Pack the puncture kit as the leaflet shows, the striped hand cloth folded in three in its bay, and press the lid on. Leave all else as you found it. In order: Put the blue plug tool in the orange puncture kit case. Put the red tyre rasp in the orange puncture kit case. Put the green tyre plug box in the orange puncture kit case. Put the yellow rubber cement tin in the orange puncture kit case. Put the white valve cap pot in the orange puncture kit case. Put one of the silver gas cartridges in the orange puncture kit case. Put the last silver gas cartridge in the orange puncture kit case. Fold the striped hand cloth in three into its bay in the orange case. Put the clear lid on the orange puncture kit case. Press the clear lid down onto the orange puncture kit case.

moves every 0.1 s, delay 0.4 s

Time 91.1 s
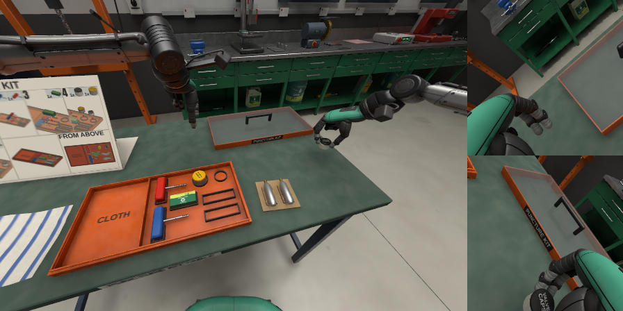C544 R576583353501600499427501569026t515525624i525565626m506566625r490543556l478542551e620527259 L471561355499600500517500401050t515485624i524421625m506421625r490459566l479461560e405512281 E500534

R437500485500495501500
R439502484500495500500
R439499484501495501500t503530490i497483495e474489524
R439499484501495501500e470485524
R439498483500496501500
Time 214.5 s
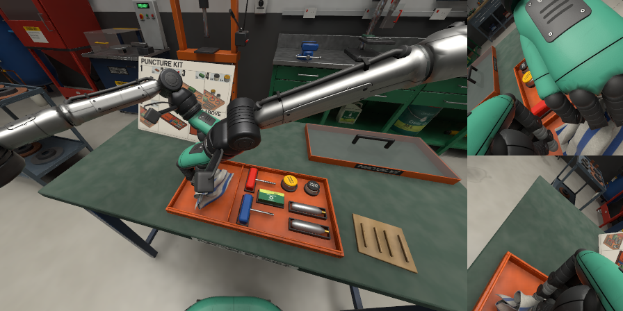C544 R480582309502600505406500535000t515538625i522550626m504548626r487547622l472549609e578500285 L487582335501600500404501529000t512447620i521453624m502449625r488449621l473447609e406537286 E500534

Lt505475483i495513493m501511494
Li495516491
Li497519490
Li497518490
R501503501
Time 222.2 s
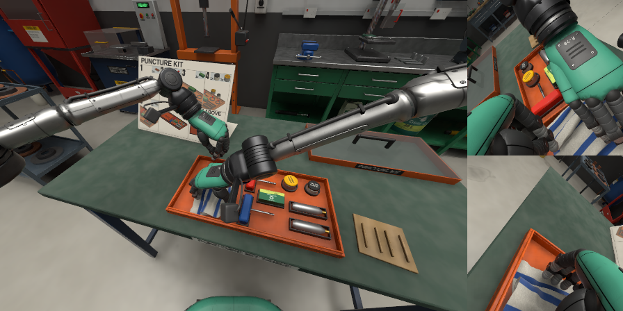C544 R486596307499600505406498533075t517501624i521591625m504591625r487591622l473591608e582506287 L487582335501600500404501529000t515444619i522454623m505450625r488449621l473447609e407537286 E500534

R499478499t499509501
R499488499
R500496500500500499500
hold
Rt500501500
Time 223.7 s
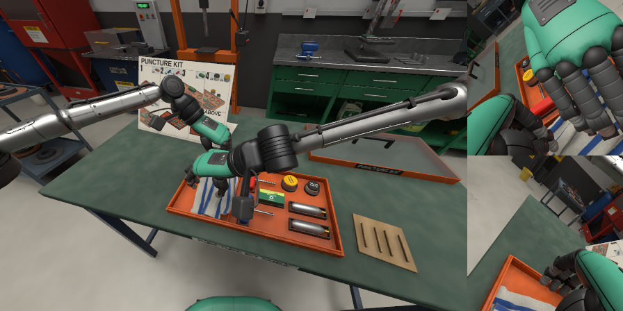C544 R484584306479597512408476532049t515515624i521579625m504579625r487580622l473580609e592506282 L489585333501600500403501523000t515444619i522454623m505450625r488449621l473447609e405538285 E500534

R501512500t500497500i500502500m500501500 L500514500
R501510501 L501510500
R500509501 L501507500
R500506500 L500505500i496520489m500512494r500504500l500504500
R500504499 L499504500e500498500
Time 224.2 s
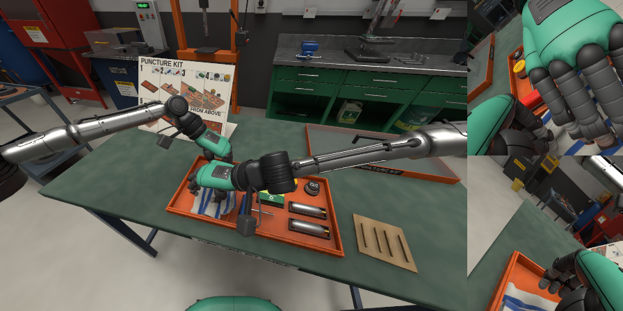C544 R482592307472595515410469531037t516522624i521573625m504575625r487577622l473579609e597524285 L490595332501600500402501521000t515444619i522454623m505450625r488449621l473447609e405542284 E500534

R501503500 L500503500
R500503500 L500502501i496520489
R497503501 L499503502500501500500
R493502502 L498502503500503500500
R490502504 L496502504500504500500
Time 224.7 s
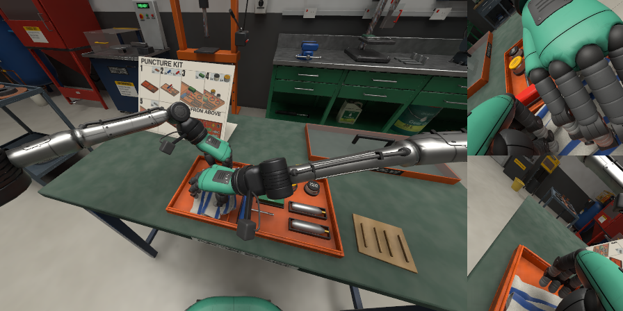C544 R483596307472595515410469531044t515517624i521576625m504577625r487577622l473579609e597528285 L490599332501600500402501521000t514444619i522454624m504451625r488453621l472450610e405544285 E500534

R488503505e489502507 L495502504500504500500
R488503506e489502507 L495502504499504500500
R488502506e488503507 L495502504499505500500
R489502506t500498501e490503506 L496502504500504500500
R491502505501500501500e493503504 L496502504500503501500
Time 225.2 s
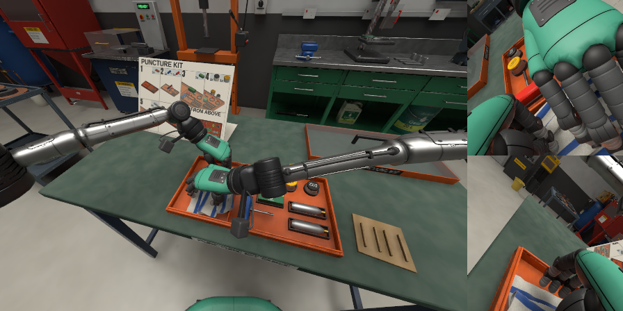C544 R480597308473595515410469531044t515518624i521576625m504577625r487577622l473579609e595529287 L489599333501600501403501525000t514444619i522454624m504451625r488453621l473451609e406544285 E500534

R495500503t501497501e498502501 L497500503500502501500
R499498502 L499498502
R499495501 L500495501
R499491500 L500491500t505482489i497517491m501510495
R499485500 L500485500t504489494i497513494m500508497
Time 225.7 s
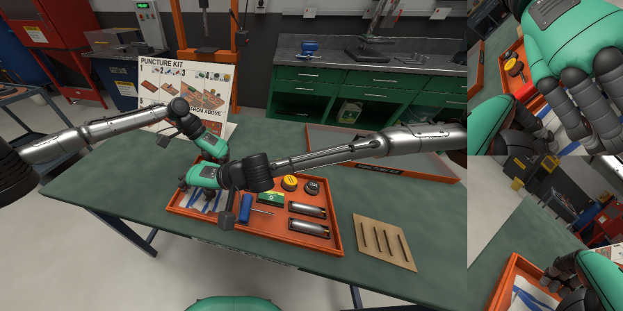C544 R475596311472595515410469531044t515518624i521576625m504577625r487577622l473579609e589528290 L487599335501600500405501532000t514444619i522454624m504451625r488453621l474451609e407544286 E500534

R499481500499500499500t499501499 L500481499t504486492i497515493m500508496
R498479500497500493500 L500477498500502500500t504482489i496518491m500509495
R498479500496499488500 L500475498500504500500t506478486i496520489m501510494
R497479501496500486500 L499476500500504500500t502499500i498507497m500502498r500498500l499499500
R498481501496501487500 L498479501500503500500t502493497i497508496m499504497r500496500l500496500
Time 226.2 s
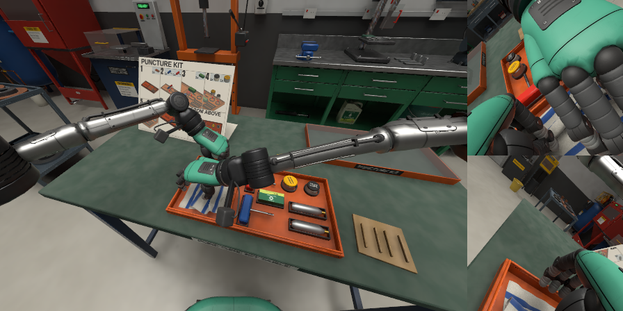C544 R474592311472595515410469531046t516516625i521576625m504577625r487577622l473579609e589525289 L487594335501600500405501532000t514445619i522453625m504451625r488453621l473451609e408543286 E500534

R499488500 L499487500499502500500t502492496l500496500e502492502
R500496500499500498500 L500495500t505481489i497515492m500508496
L501499501500500500500t506479486i498518491m501509495
L501500500i498517491
Lt505483489i498514492m501508495
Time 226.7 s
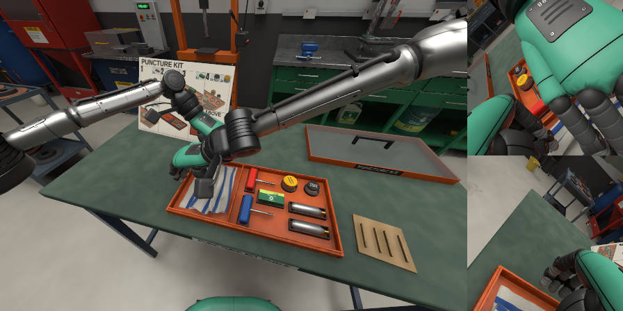C544 R474582311492599509406489533045t515517624i521576625m504577625r487577622l473579609e574496285 L487583335501600500407501537000t514445619i521452625m504451625r488451621l473449609e409539287 E500534

Lt505481488i497516492m501509495
Lt506479486i498516491
Lm501509495
R500499499 L499500500t505477484i497517490m500510494
L499500500
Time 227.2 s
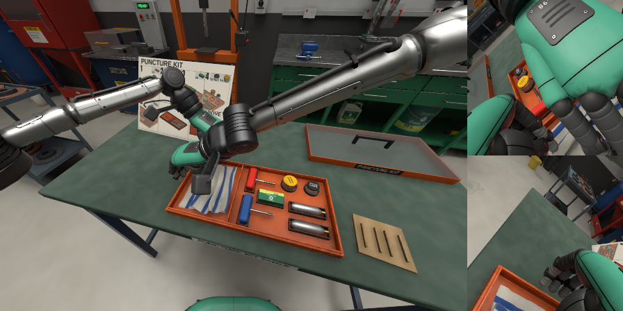C544 R474581311492599508406490533045t515517624i521576625m504577625r487577622l473579609e572494283 L487582335501600500407501538000t513443618i521455623m503451624r488449621l473447609e408537287 E500534

Lt507479486i498515492m502509495
R500500500 Lt506478484i498516491m501510494
hold
Rt500499501i500501501 Lt506479486i498515492m502509495
Rt500493502i501509502m500504501r500494498l500499500 Lt507479486
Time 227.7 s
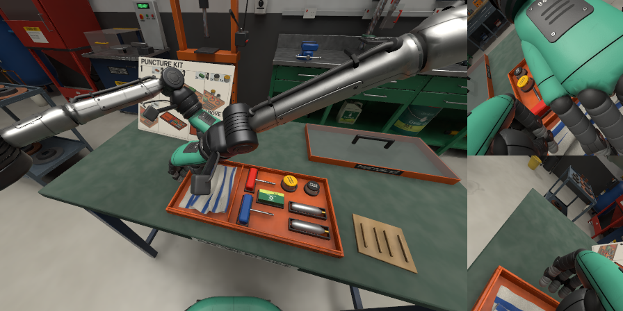C544 R474581311492599508406490533045t515517624i521576625m504577625r487577622l473579609e572494283 L486582335501600500407501537000t514443618i521456623m504451624r488449621l473447609e408538287 E500534

Rt500483501i502519501m501514502r501480487l502484497 Lt507478485i498516491
Rt500476499i502521499m502523501r502465465l506465482 Lm500510494
Rt501478497i502519497m502524499r502472456l506462460
Rr502486460l503478457
Rr501498479l501495473
